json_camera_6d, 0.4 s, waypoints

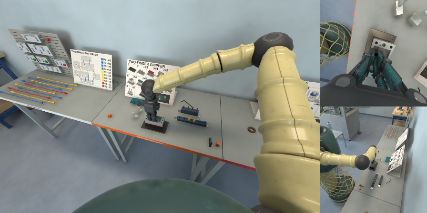R -50 70 790, 1 70 71, 30 -68 67, 9. Base. Head -6 45. Camera 706, 0 -70 -71
{"arm": {"position": [-0.050, 0.070, 0.790], "rotation": [-0.954, -0.209, 0.214, 0.298, -0.680, 0.670], "gripper": 0.009}, "base": [0.000, 0.000, 0.000], "head": [-0.106, 0.790]}

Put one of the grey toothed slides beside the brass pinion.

{"arm": {"position": [-0.051, 0.070, 0.789], "rotation": [-0.954, -0.207, 0.215, 0.298, -0.674, 0.676], "gripper": 0.024}, "base": [0.000, 0.000, 0.000], "head": [-0.105, 0.790]}
